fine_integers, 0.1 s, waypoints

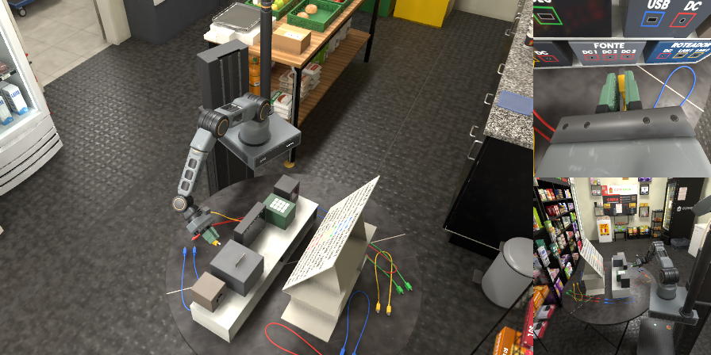R 391 -479 121, 87 14 -48, 29 -92 26, 12. Base. Camera 1315 -996 1535, -53 45 -72, 64 77 1
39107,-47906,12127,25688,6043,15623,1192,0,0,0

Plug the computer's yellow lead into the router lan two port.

39109,-47910,12119,25670,6007,15633,0,1,0,0
